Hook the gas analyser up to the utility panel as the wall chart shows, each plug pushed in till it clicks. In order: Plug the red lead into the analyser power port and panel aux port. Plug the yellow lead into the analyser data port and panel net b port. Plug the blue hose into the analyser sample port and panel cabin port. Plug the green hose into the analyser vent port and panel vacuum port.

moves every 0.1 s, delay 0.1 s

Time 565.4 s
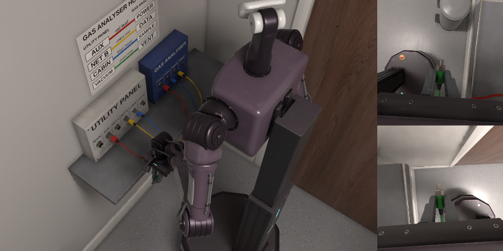C555 R575879574513597518582500443016e613819486 L476878444487598484423500563016e513813372

hold
hold
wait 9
Re497502503
R501498499e496502503 L501499500
R501497498500499500500 L502498500500501501500
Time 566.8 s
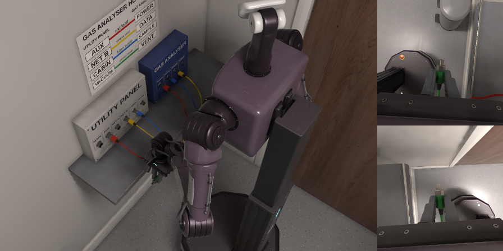C555 R575879574513597518582500443016e613819486 L476878444487598484423500563016e513813372

R500495497500497500500 L503495501500504501500
R498493496500495500500 L503493503501506500500
R498491496500493500500e502498496 L504491505501507499500
R498489495500491500500e504497495 L506489507500509500500
R497487495500489500500e504497494 L507488509500511500500
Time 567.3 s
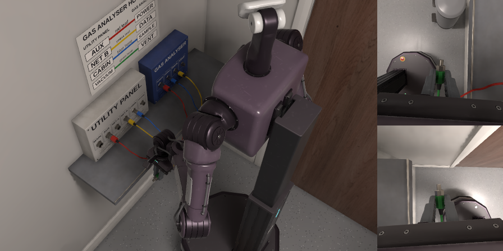C555 R574874572512597520588500452016e613818485 L478874446485598486431500572016e508811370

R496487494500488500500e504499493 L507487511500513500500
R496486494499488501500e503500493 L507486511500513500500
R496486494499487501500 L508486511500513500500
R495484491500485500500 L509487512500513500500
R496486491500487499500 L509488511500513500500
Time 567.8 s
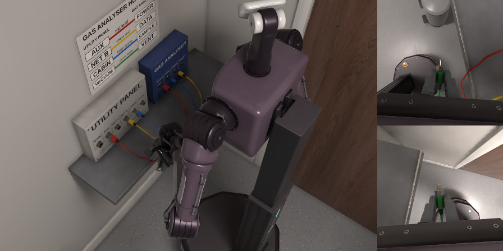C555 R571868570506597522596500472016e612818481 L482868452482598490449500586016e502810370

R496489494500487500500 L509488512500512499500
R495491495500487501500 L510489512500512500500
R494491494500487500500 L510491512500512500500
R494492493500487500500 L508492512501512500500
R493492494500487500500 L509492514501512499500
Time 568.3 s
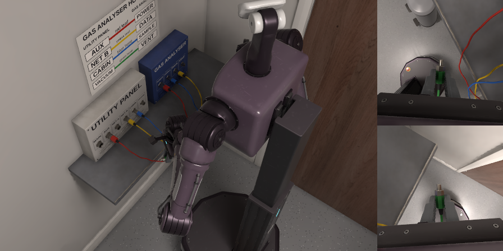C555 R568862566501597523600500497016e612816476 L487862459480598494471500596016e496810373

R491492495500487500500 L509492515500512500500
R489492496500486500500 L507492518500512500500
R488493496500486500500 L505492520500512500500
R487493496500486501500 L505492521500512500500
R486493497500486501500 L505491522500512500500
